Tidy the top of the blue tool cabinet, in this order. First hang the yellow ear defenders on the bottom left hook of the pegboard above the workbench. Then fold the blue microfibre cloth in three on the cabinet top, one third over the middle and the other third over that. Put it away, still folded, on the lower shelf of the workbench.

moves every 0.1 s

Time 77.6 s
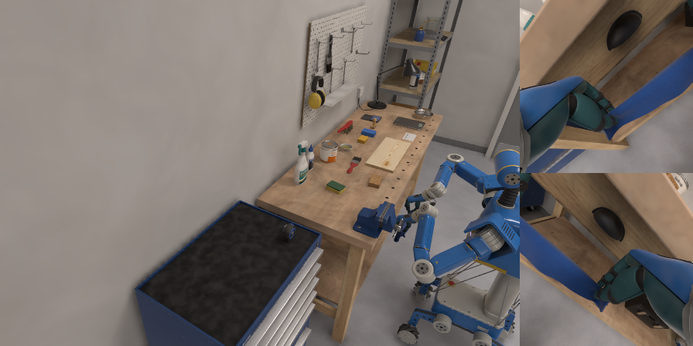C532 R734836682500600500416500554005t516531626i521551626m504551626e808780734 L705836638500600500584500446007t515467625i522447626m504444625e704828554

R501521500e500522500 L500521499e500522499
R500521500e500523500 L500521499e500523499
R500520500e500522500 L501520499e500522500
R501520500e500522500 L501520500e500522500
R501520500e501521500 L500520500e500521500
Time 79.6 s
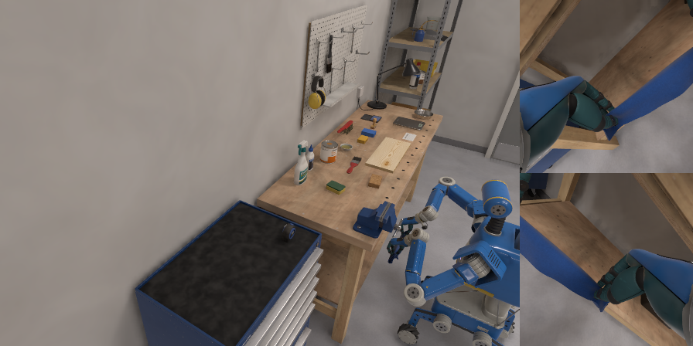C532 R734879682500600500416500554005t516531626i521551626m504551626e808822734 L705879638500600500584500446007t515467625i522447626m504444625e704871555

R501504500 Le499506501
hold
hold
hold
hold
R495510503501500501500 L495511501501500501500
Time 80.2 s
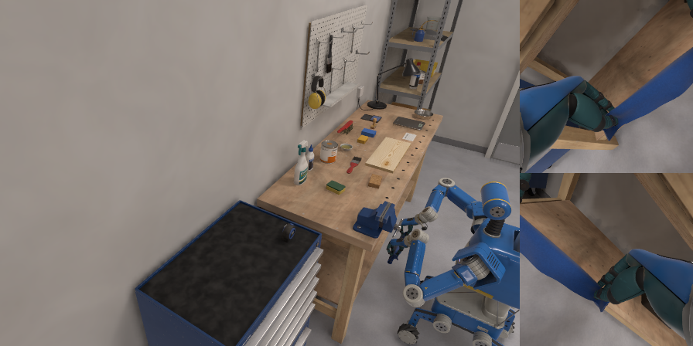C532 R734880682500600500416500554005t516531626i521551626m504551626e808824734 L705880638500600500584500446007t515467625i522447626m504444625e703872555

R488523507501500503500 L489524505502500503500
R479539513502499504500 L480540510502500504500
R471546519503499505500 L472547515503500505500
R464543523503499504500 L464544521503500504500
R458534527502500503500 L458535525502500503500
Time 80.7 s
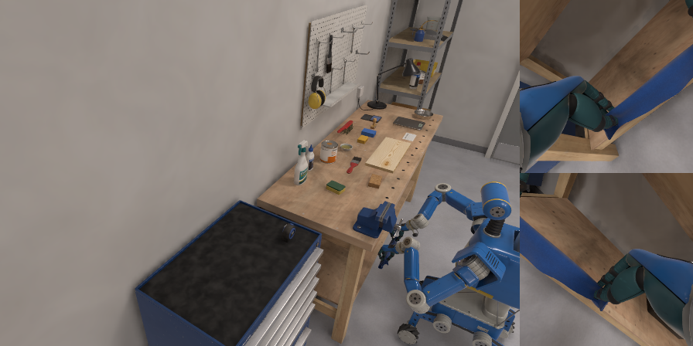C532 R722897689495600504416494553005t516531626i521551626m504551626e805835733 L694898644495600503584506446007t515467625i522447626m504444625e708877550

R455527530 L455527528501500502500
R454523531501500502500 L453523529502500502500e494497519
R454521530501500502500 L453521529502500502500e493495522
R454521530501500503500 L452521529
R453521531 L452521529501500502500
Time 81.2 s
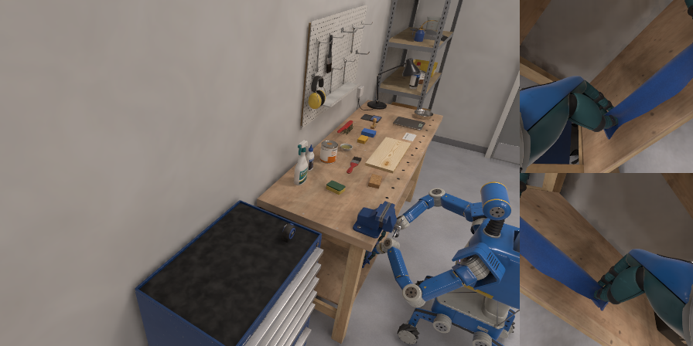C532 R700910703493600505416491553005t516531626i521551626m504552627e795841728 L672910659493600505584508446007t515467625i522447626m504444625e706876560

R453521532501500502500 L452521530502500503500
R453520531502500502500 L453521529
R454520530 L454520529
R462516525501500502500 L461516524501500502500
R472511519501500502500 L471511517
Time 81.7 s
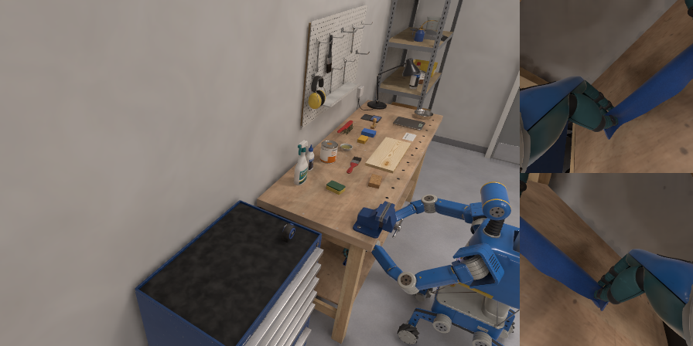C532 R679920716491599506416490553005t516531626i521552626m504552627e781847717 L651920672491599506584510447007t515467625i522447626m504444625e705872578

R485504511 L484505509501500502500
hold
hold
hold
hold
hold
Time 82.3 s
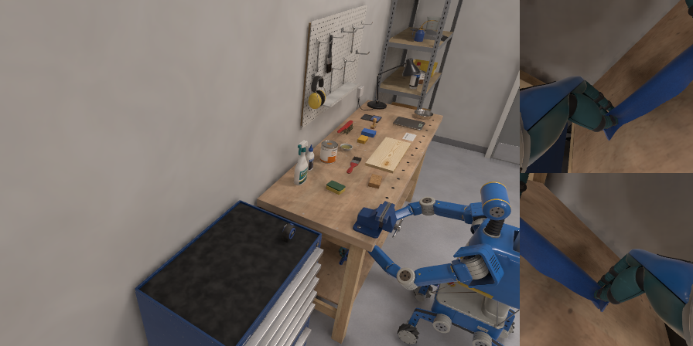C532 R674922720490599506416488553005t516531626i521552626m504552627e778848714 L645923675490599507584512447007t516467625i522447626m504444625e705871582

R500505501 L500505499
R500513501501500501500 L499512499501500501500
R502523501501500502500 L500522499
R504527501 L501527498501500502500
R507527499 L505527496e507508501
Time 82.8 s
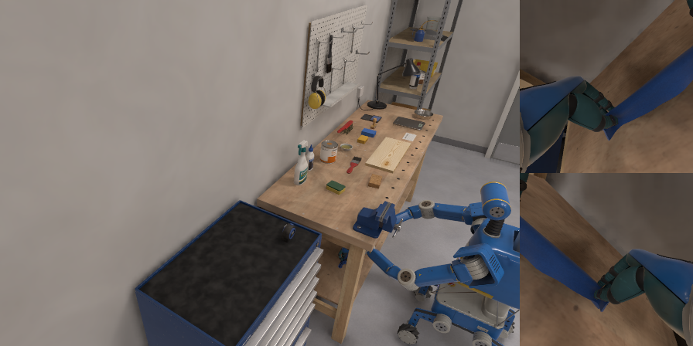C532 R674930720488599507416486553005t516532626i521552626m504552627e777853712 L645930675489599508584514447007t516467625i522447626m504444625e707874583

R509523497 L508523493
R513519495501500501500 L510519490
R515517494 L512518489
R516515493 L513515489
R515512494 L513512489
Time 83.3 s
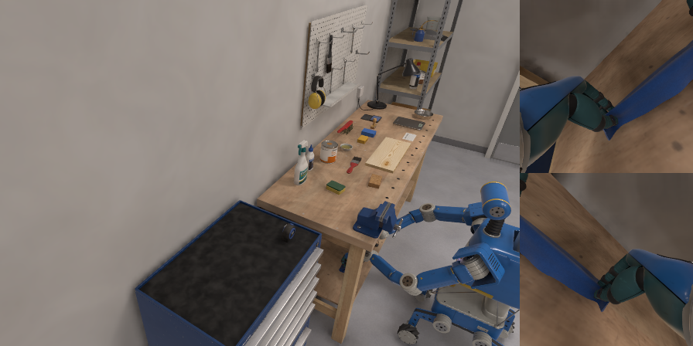C532 R680941716487599507416485553005t516532626i521552626m504552627e781859711 L651941671488599508583514447007t516467625i522447626m504444625e710879580

R516510493 L513511489
R516509494 L513510489
R514508495 L511507491
R510505497 L507505492
R506502499 L503502495
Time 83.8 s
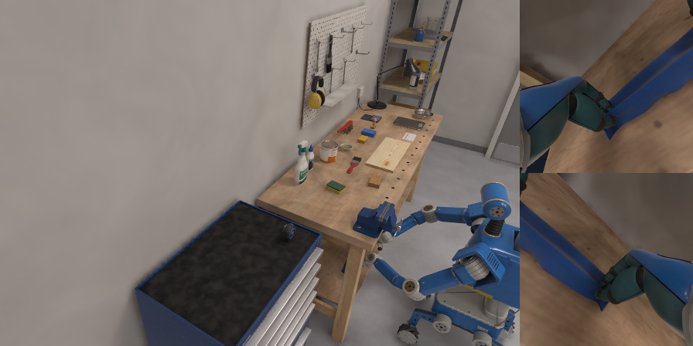C532 R686946713487599507416485553005t516532626i521552626m504552627e785862713 L657945668488599508583515447007t516467625i522447626m504444625e713883575

hold
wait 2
Rt500516495i500492497m500496497 Lt500488496i499508497m501502498
Rt500506498i500503500m500506499 Lt500497498i499498499m500495499
Rt499494499i500514501m500518501 Lt500507499i499486500m500487500
Rt499490499i499514499m501514499 Lt499511500i499483500m500486500
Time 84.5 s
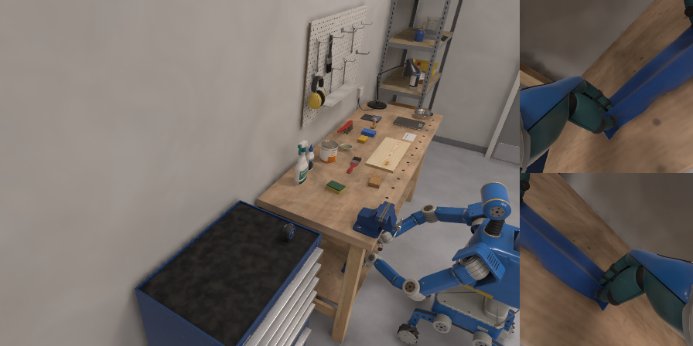C532 R686946713487599508416485553017t516530625i521560627m504563627e785862713 L657946667488599508584514447018t516470624i521439626m504436625e713883574

Rt499489499i500518499m501514499 Lt499511500i499484498m500488500
Rt499493499i500511498m500507498 Li500492499m500495500
Rt500498500i500505500m500504500 Lt500502500i500498499
Ri500499500
R502498498 L502498499i500501500
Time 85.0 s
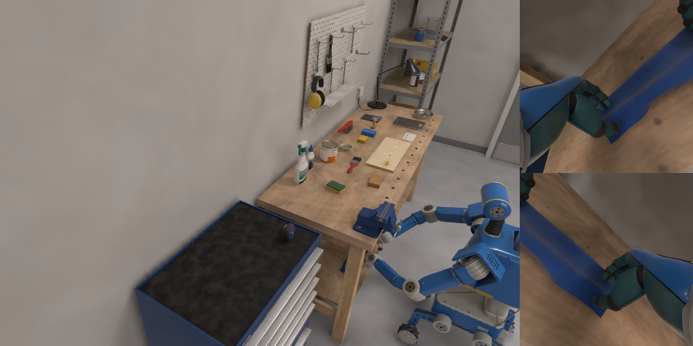C532 R686946713487599508416485553035t515522625i521572626m504572626e785862713 L657946667488599508584514447035t515478624i521428625m504428625e713883574

R504498496 L505498497
R509498494 L509498495
R512498491 L513497493
R515496489499500499500 L517496491499500499500
R517494488499500497500 L518494489499500498500
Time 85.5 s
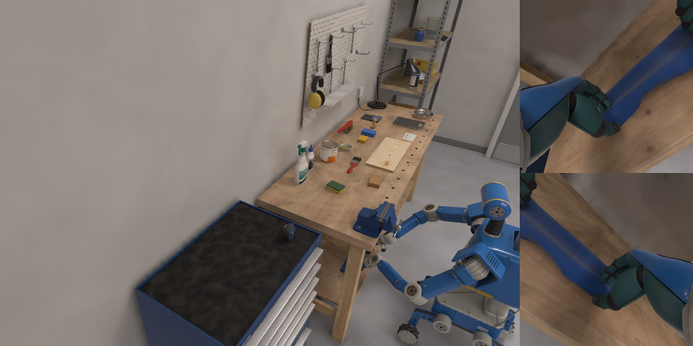C532 R691945710488599507416486553035t515522625i521571626m504572626e788862715 L662945664489599507584514447035t515478624i521429625m504428625e715885570

R520486488499500497500 L519486488498500497500e498500483
R521476486499500498500 L521476486e496498479
R522467486 L523467486e496497478
R523463485 L523463486e497497478
R525461484 L525461485
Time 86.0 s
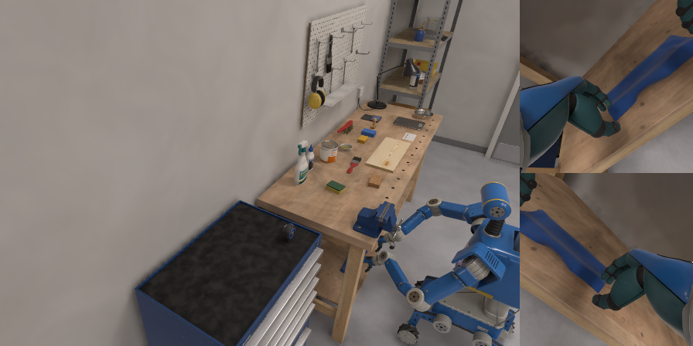C532 R702932703490599506416488553035t515522625i521571626m504572626e796856723 L673932657490599506584511447035t515478624i521429625m504428625e714885559

R529461481 L529461481
R533462478 L534462478
R537464476 L537463476
R535468478 L535468478
R529474482 L528475482e501497486
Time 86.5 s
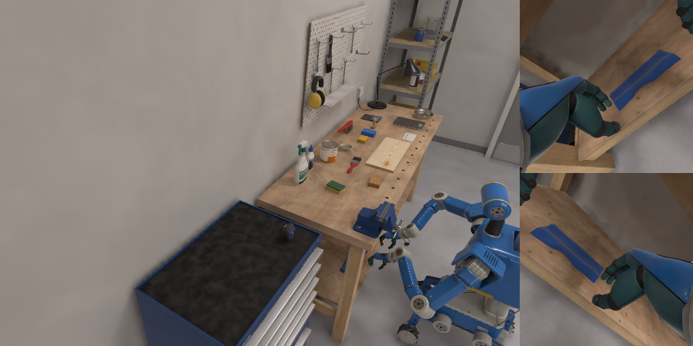C532 R717916693490599506416488553035t515522625i521571626m504572626e804848730 L688916648490599506584511447035t515478624i521429625m504428625e715885548

R518483488 L519483489
R508491494 L509492494
R502497498
L500499500
hold
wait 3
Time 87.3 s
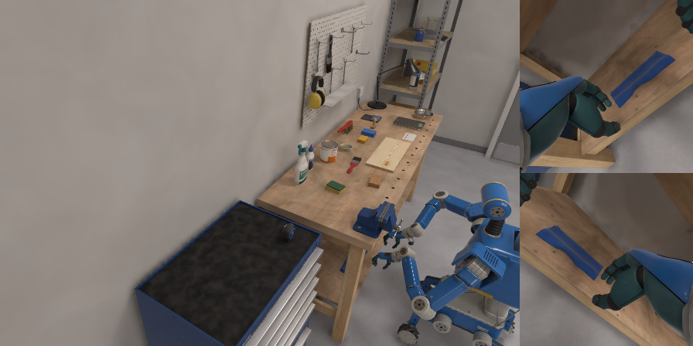C532 R721912690491599506416489553035t515522625i521571626m504572626e806846731 L693912645491599506584511447035t515478624i521429625m504428625e715884546

L500498501
hold
hold
hold
hold
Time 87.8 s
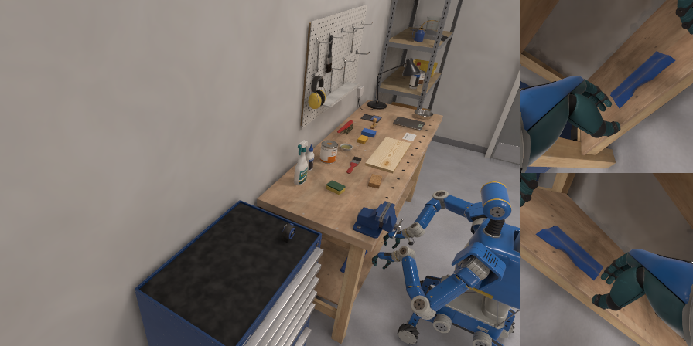C532 R721912690491599506416489553035t515522625i521571626m504572626e806846731 L692912645491599506584511447035t515478624i521429625m504428625e715884547

hold
hold
hold
hold
hold
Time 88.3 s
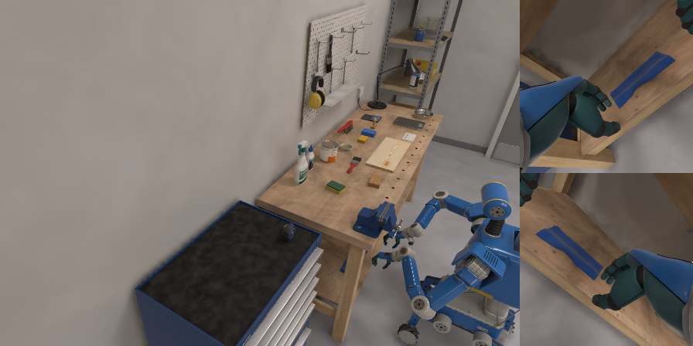C532 R721912690491599506416489553035t515522625i521571626m504572626e806846731 L692912645491599506584511447035t515478624i521429625m504428625e715884547

done
